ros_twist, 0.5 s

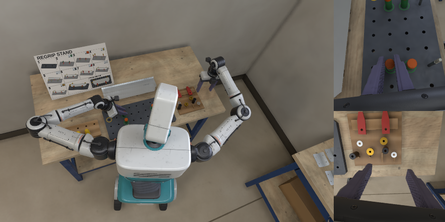R 519 -337 188, 0 0 -100, 18 -98 0, 77. L 387 167 57, 25 -51 -82, -90 -44 0, 21. Base. Camera -293 88 1328, 48 -14 -87, -1 -99 15

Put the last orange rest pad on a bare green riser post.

right_twist: {linear: {x: 0.000, y: 0.000, z: 0.000}, angular: {x: 0.00, y: 0.00, z: 0.00}}
right_gripper: {position: 0.077}
left_twist: {linear: {x: 0.001, y: 0.000, z: -0.016}, angular: {x: 0.00, y: 0.00, z: 0.00}}
left_gripper: {position: 0.000}
cmd_vel: {linear: {x: 0.000, y: 0.000}, angular: {z: 0.000}}
